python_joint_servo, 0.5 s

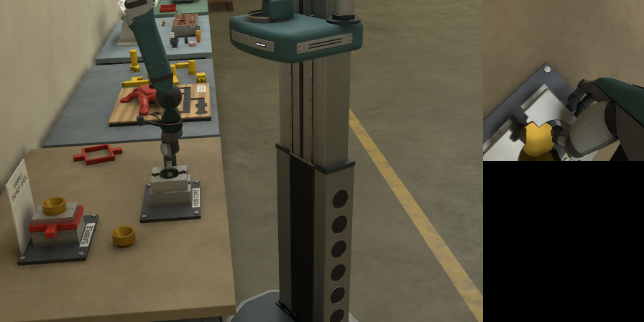R joints 24 76 117 -13 91, 358 -96 73, 26 54 -80, -34 -72 -60, 16, tips 18 45 120, 23 74 96, 5 77 101. Torso joints 980. Base. Camera 984 1389 831, -46 -79 -41, -85 52 -4
arm.servo_j([0.417, 1.321, 2.048, -0.229, 1.594])
arm.gripper.move(0.016)
arm.move_thumb(0.018, 0.045, 0.120)
arm.move_index(0.023, 0.074, 0.096)
arm.move_middle(0.005, 0.077, 0.101)
torso.move(0.980)
base.move(0.000, 0.000, 0.000)

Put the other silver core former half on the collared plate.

arm.servo_j([0.336, 1.320, 2.041, -0.221, 1.675])
arm.gripper.move(0.015)
arm.move_thumb(0.018, 0.044, 0.120)
arm.move_middle(0.005, 0.076, 0.102)
